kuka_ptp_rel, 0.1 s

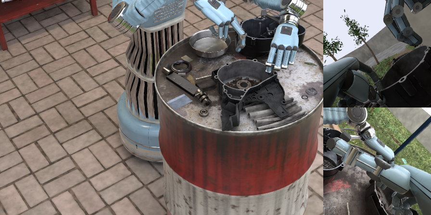R joints 92 55 -25 84 74 -98 12, 652 -145 156, -20 -11 -97, 85 48 -23, 101, tips 123 39 41, 19 155 127, 4 158 127, -10 59 80, -20 60 71. L joints 93 18 -7 35 68 -59 -38, 815 -62 76, 12 -28 -95, -62 73 -29, 0, tips 19 -77 126, 24 -94 125, 7 -69 82, -9 -63 72, -21 -61 63. Torso joints 215. Camera 1799 -1074 1137, -65 39 -65, 55 83 -6

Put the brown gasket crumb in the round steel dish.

R: PTP_REL {A1 -0.45, A2 1.44, A3 -0.21, A4 3.30, A5 1.83, A6 -0.51, A7 2.07}
R: GRIP(100.6)
L: PTP_REL {A1 -0.11, A2 -0.03, A3 0.00, A4 0.04, A5 0.00, A6 0.03, A7 -0.03}
